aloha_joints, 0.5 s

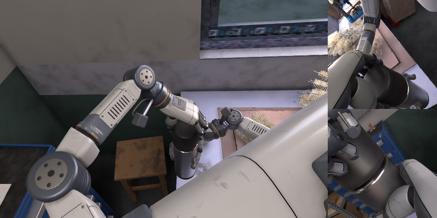R joints -8 38 -2 107 111 -64 1, 336 -94 208, -35 89 -28, 93 37 1, 56, tips 12 4 125, 20 75 125, 4 76 126, -12 82 122, -27 88 109. L joints 98 3 -89 75 131 -79 -68, 342 -118 319, 1 0 -100, 74 67 1, 63, tips 1 -9 123, 25 -87 125, 5 -88 125, -12 -82 122, -27 -83 109. Torso joints 608. Camera 80 116 830, 56 -37 -74, -64 -76 -10
[1.709, 0.061, -1.549, 1.313, 2.279, -1.375, -1.194, 0.65, 0.001, -0.009, 0.123, 0.025, -0.087, 0.125, 0.005, -0.088, 0.125, -0.012, -0.082, 0.122, -0.027, -0.083, 0.109, -0.137, 0.661, -0.032, 1.859, 1.936, -1.111, 0.012, 0.59, 0.012, 0.004, 0.125, 0.020, 0.075, 0.125, 0.004, 0.076, 0.126, -0.012, 0.082, 0.122, -0.027, 0.088, 0.109, 0.608]

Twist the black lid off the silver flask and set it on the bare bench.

[1.958, 0.265, -1.786, 1.783, 2.049, -0.756, -0.231, 0.00, 0.028, -0.060, 0.107, 0.019, -0.052, 0.118, 0.004, -0.067, 0.122, -0.012, -0.076, 0.121, -0.027, -0.078, 0.109, -0.312, 0.639, 0.041, 2.029, 1.809, -0.878, 0.122, 0.43, 0.019, 0.044, 0.123, 0.020, 0.052, 0.120, 0.004, 0.063, 0.121, -0.012, 0.075, 0.121, -0.028, 0.084, 0.110, 0.608]
